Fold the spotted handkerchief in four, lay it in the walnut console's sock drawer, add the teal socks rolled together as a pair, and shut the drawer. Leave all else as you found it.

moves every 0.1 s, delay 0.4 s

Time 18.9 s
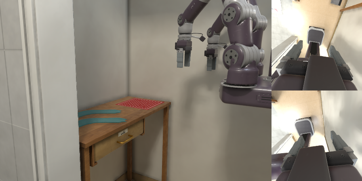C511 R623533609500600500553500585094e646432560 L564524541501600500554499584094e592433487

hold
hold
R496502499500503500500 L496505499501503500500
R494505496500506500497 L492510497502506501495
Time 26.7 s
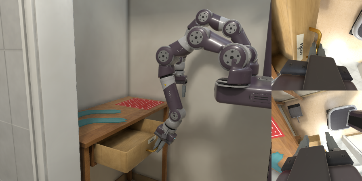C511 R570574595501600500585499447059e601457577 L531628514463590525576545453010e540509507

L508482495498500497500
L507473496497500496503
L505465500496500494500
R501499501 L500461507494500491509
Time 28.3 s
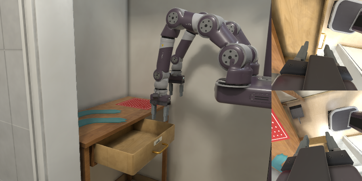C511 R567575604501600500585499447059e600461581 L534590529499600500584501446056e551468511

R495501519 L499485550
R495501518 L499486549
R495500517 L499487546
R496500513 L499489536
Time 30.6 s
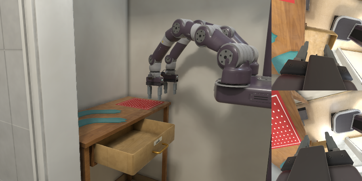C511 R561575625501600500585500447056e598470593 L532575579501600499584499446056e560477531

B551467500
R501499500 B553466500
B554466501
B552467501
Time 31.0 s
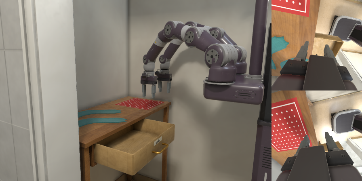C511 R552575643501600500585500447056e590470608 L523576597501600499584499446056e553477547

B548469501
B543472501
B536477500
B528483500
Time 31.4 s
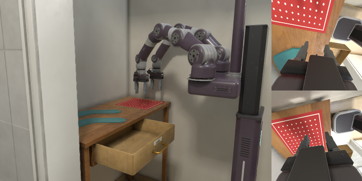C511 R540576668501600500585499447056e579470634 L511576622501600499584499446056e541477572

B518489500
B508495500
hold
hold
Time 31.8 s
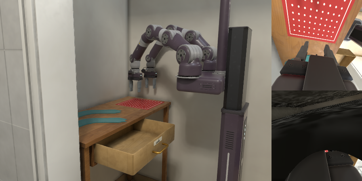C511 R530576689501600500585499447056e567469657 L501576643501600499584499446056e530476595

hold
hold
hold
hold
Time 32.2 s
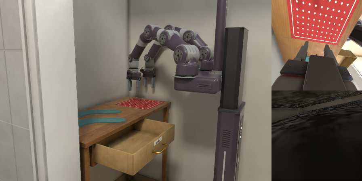C511 R529575690501600500585500447056e566469659 L500575644501600499584499446056e529476597

hold
R500504498500500500497 L500505497500500500497
R499512498 L499513497
R497522498500500500495 L498523496500500500494
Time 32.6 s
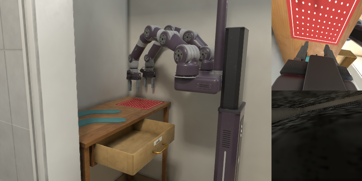C511 R529576691501600500585499447056e566470659 L500576645501600499584499446056e529477597

R496530497501500500489 L497532495500500500489
R497534496 L497535495
R497534496500499501500 L497535494
R498530497 L498531495
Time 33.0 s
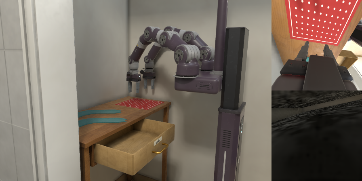C511 R528580691501600500585499447048e565472660 L500580644501600499584499446048e528479598

R499524498 L499525496
R500518498 L500518497501499501500
R500513498501500500497 L500513498
R500508499501500500497 L500508499
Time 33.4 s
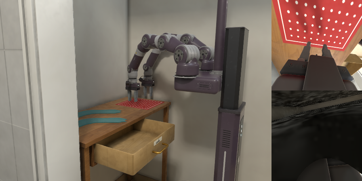C511 R527595689501600500585499448042e561483662 L498596642501600498584498446042e525489600

R501507499 L500506499
R501507499 L500506499500500499497
hold
hold
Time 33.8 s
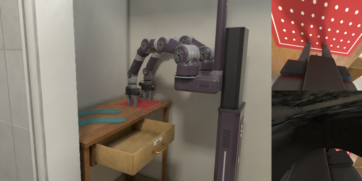C511 R526602689501600501585500448042e559490663 L498603642500600499585499447042e524496601

hold
hold
hold
hold
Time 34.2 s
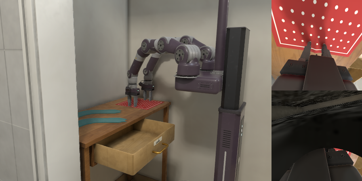C511 R526602690500600501585501448039e559491663 L498603642500600500585500447039e524497601

hold
R502506498
R502504498
hold
R502503498
hold
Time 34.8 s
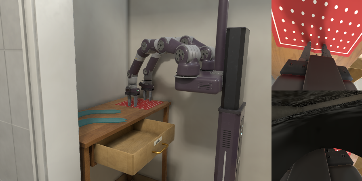C511 R526602690500600501585501448039e559491663 L498603642500600500585500447039e524497601

hold
L501505498
L501504498
L501503498
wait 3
R502503498500500500500 L501503499499500500500
L501503499500500501500
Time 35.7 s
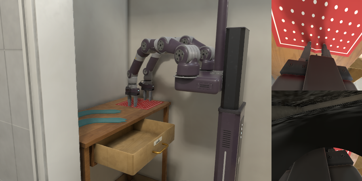C511 R526602689500600501585501448039e559490663 L498603642501600500585500447039e524496601

hold
hold
L501503498
hold
L501503498499500500500
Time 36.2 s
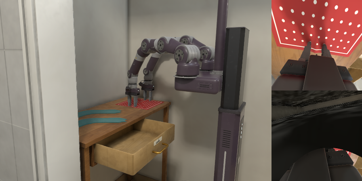C511 R526602689499600501585501448039e559490663 L498603642500600500585500447039e524496601

hold
hold
R501503498499500499490 L501503498500500500490
R501503498499500499490 L501503497500500500490
R501503497500500499490 L500503497499500500490
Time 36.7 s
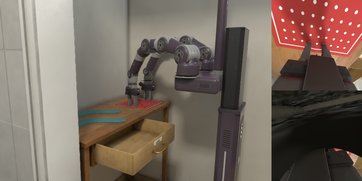C511 R526602689500600501585501448039e559490663 L498603642500600500585500447039e524496601

R501503496500500499490 L499503497499500500490
R501503496500500499490 L499503496500500500490
R501503497500500499490 L500503496500500500490
R501503496499500500490 L500503496499500500491
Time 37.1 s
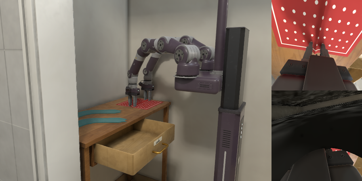C511 R526602689500600501585501448029e559490663 L498603642500600500585500447029e524496601

R500503496499500500495 L500503496499500500495
L500502496499500500495
R500502496500500499500 L500502496
R500499496 L499500496
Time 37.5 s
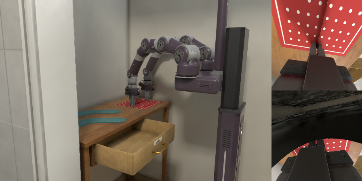C511 R526602689500600501585501448009e559490662 L497603641500600500585500447009e524496601

R500496496 L499496495
R499490497 L500490496
R500486497 L501486497
R501489498 L501490498
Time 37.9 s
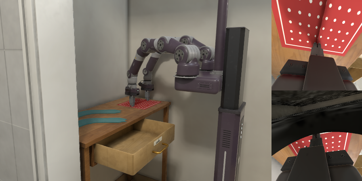C511 R525602688500600501585500448002e559490662 L497603641500600500585500447002e524496600

hold
L500499499
hold
hold
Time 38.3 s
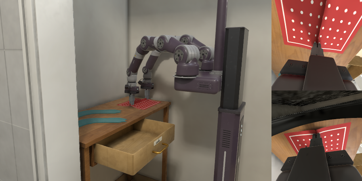C511 R525598687500600501585500448002e559487661 L497599640500600499585500447002e524492599

hold
hold
R502494500 L502494500
R503487501 L503487501
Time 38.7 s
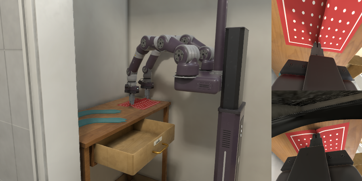C511 R525598687500600500585500448002e559486661 L497599640500600499585499447002e524492599

R505477501 L505478501
R505469502 L506469502
R503463502501499501500 L504462502501499500500
R501460501502499502500 L501460501502499501500
R501463500502500503500 L501464499504500502500
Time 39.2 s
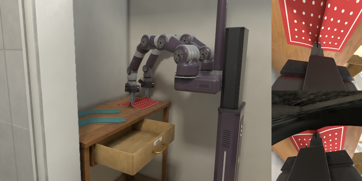C511 R526595688500600501585500448002e560484661 L497596640500600499585499447002e524489599

R503471498504500504500 L503472497506500503500
R508487494507500507500 L508487495508500505500
R513501491508500510500 L513501492511500507500
R514507491508500510500 L514508491511500507500
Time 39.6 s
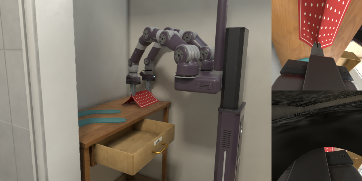C511 R527580689498600502586503449002e565472658 L499581641499600501585501447002e528477596

R512510492507500508500 L512510492509501505500
R510511493506500507500e508505495 L511511493508501504500e501500500
R510511493506500507500 L510511493508500505500
R511510492506500508500 L510511493509500505500
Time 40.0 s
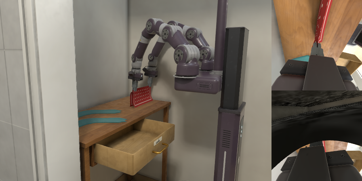C511 R530574687487598511585517449002e571462654 L502575639491599514584515448002e532467591

R511510492506501508500 L512511493509500504500
R511511492507501507500 L512512493509500504500
R509512491505499506500 L510511494508500504500
R507510492504499506500 L508509495506500504500
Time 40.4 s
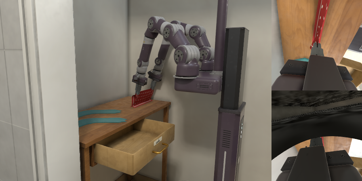C511 R535579684475595521582532452002e575463651 L506580636484595527582528451002e534465590

R508508496505501505500 L508508495505500503500
R510507496505501504500 L508507495505500503500
R509507495504500504500 L508507494505501503500
R509508494504500505500 L509509494505501504500
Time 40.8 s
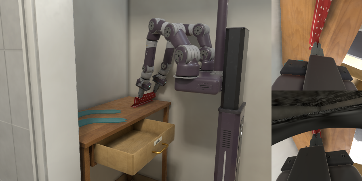C511 R539584681465589529577545455002e578468649 L511585634477589539580540455002e535468592

R513513491506500506500 L514513492506500506500
R518516488508500507500 L518517489506500507500
R519516487507500507500 L519517488505501507500
R518514488505501505505 L518515488504501506505
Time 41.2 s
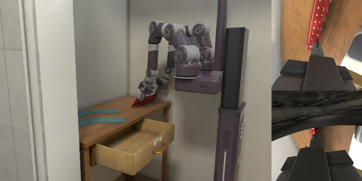C511 R543588679459584535574553458002e578472649 L514589632473585546578547458002e536472593

R515511490503501503500 L515511490
R512508492502500501510 L512508492501500501510
R508503494 L508504493
R506499495499500499508 L506499495500500498508
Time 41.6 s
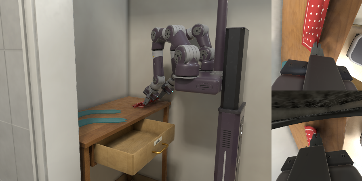C511 R549594675451576542568564464002e578482650 L521596628466578552572557462002e540482598

R507493495497500496500 L508493494498501494500e501486488
R510487493495500493505e525474480 L511488494497501491505e500488490
R512482491494500491500e526468479 L512483494496499487500e497470485
R513480490493499491504 L510481495494497485504
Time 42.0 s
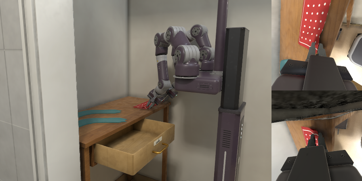C511 R555598672449574545566567465014e578488650 L526600624463576554570560463014e544487601

R510482490495497492500 L504484499493494486500
R507485492497496493505 L500487504492490488505
R505487492498495494500 L498489508491488489500
R505487492499494495504 L497489509492487490504
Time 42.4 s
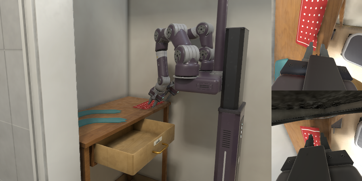C511 R559593669456581540572558461027e585478645 L531595622474582551578549461027e544479596

R506487491499494495500 L497489509492487491500
R505488492499495495500 L497491507493488492500
R503493496 L498494504496493495500
R501498498e497498502
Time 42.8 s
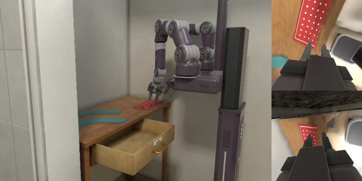C511 R562587665463587533579548463036e588468642 L532589623484591538590529468036e544468592

hold
L501500499500500500500
hold
hold
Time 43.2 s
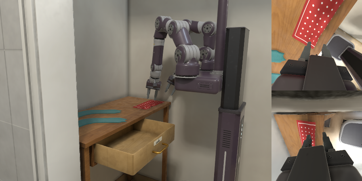C511 R565582662466589530585543468040e590463640 L530586627490596527597516481040e544464592

hold
R501499499500500500504 L500499499500499500504
R501497498500499499500 L500498500499498499500
R501496497500498499500 L500497502498496498500
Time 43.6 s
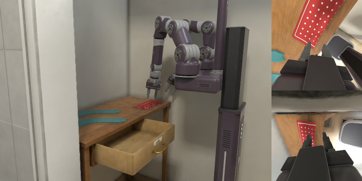C511 R564582663466589530585543468040e589462640 L530586627490596527597515481040e544464592

R502495496500498499500 L500496502497495498500
R503495496500498499500 L498496502497495498500
R503495497500498498500 L497496501497495499500
R502495497500498498504 L500495504497495497505
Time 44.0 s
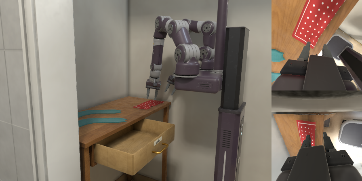C511 R564582662467590529585542469044e590461640 L530585627491596525598513485044e544464593

R503493494500497498500 L501494506496493495500
R504491493499496497504 L499494506494490494500
R504490493499495497500 L498494507494487495500
R505491493500494497500 L498496509495485496505
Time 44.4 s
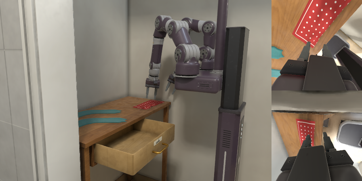C511 R566580661468591528587540472046e591459639 L530584629492598519599510492049e544463593

R505493493500494497500 L499499512496484497500
R504495493500494497500 L500502513498483498500
R504496493500494497500 L501504513499482498500
R504496493500494497500 L501504513499482498504
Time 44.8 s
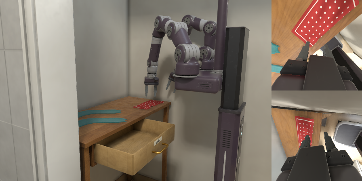C511 R567576659470592525590536477050e593456637 L529582632497599511600502507054e543463594

R505496493500494497500 L501504514499483498500
R504496493501494497500 L501504514499483499500
R504496493501494497500 L501504514500482499500
R505496493500494498500 L501504514500482499504
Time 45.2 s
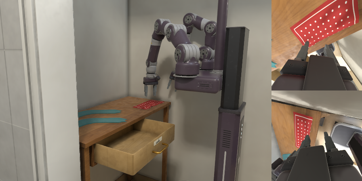C511 R569574656472593523594532486050e595453635 L529583639499600506594499534058e543467598

R505496493500494498500 L501504513499483499500
R504496493500494497500 L500504513499483499500
R504496493500494497500 L500504513499483499500
R504496493500495498500 L501504513499483499500
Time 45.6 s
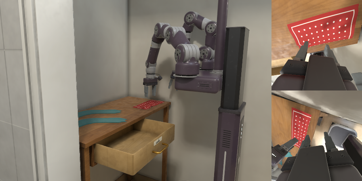C511 R571573653474594521596528495050e596451633 L530585645500600504581498558062e544473602

R503496494500496498500 L501502510500487500500
R502497495500497499500 L501501506500491500503
R502498497500498500500 L500501503500495500500
R501499498
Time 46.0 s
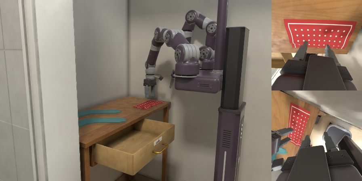C511 R573571651476595519597524504050e598449631 L530588652501600501563499578062e544479605

hold
hold
hold
hold
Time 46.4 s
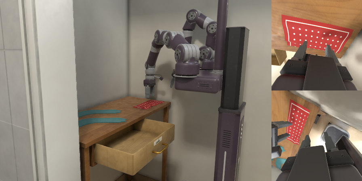C511 R573571650476595518597523508050e599448630 L530589654501600500553499585065e544482607

L500505499
L500512499
L499520499
L498525500
L499524500
L500519499501501500500
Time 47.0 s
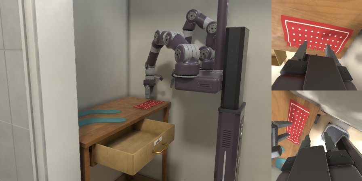C511 R573571649476595518597523508050e599448630 L530590655501600500553499585065e544483607

L500513498
L500507498
L500503499500500500497
L500503499500500500496
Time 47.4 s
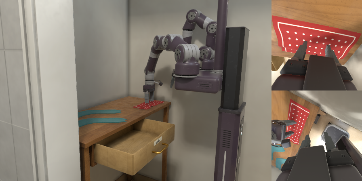C511 R573571650476595518597523508050e599448630 L529601655501600500553499585065e543493610

hold
L501503498500500500503
hold
hold
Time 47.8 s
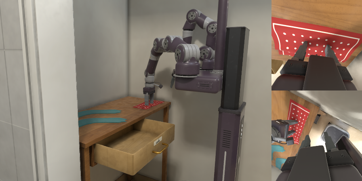C511 R574571649476595518597523508050e599448630 L529603655501600500554499584062e543495610

hold
L500503498500500499492
L501503498
L502503497500500500490
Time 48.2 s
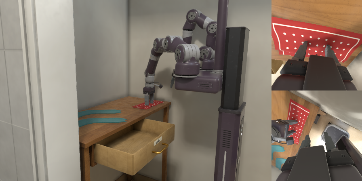C511 R573571649476595518597523508050e599448630 L529603655500600500554499584064e543495610

L502503497500500500490
L502503497500500499491
L503503497
L503503497500500500492
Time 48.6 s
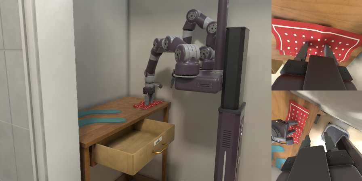C511 R573571649476595518597523508050e599448630 L529603655501600500554499584056e543495610

L503503496
L503503497500500499492
hold
L502503497500500500492
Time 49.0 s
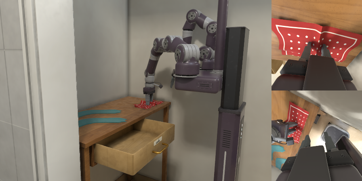C511 R573571649476595518597523508050e599448630 L529603655501600501554499584037e543494610

hold
L503503497500500499494
L503503496
L502503496500500500495
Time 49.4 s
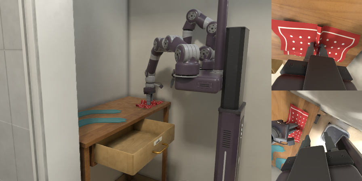C511 R573571649476595518597523508050e599448630 L530603655501600501554499584022e543494610

L502503496
L503503496
L503503496
L503502496
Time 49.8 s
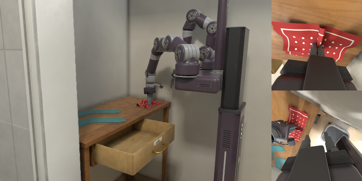C511 R573571649476595518597523508050e599448630 L530603654501600501554499584007e543494610

L503500496
L503497496
L502492497
L502488498
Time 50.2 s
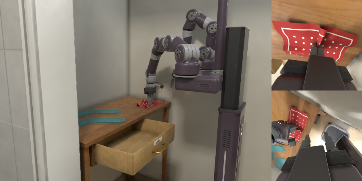C511 R573571649476595518597523508050e599448630 L531603654500600501554499584005e544493610

L501491498
hold
L500499498
hold
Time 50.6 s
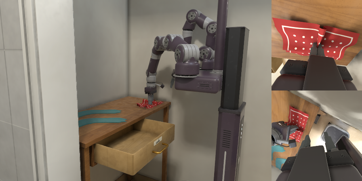C511 R573571650476595518597523508050e599448630 L532602653501600501554499584006e544491609

hold
hold
L500492498501500499500
L500483497502500498500
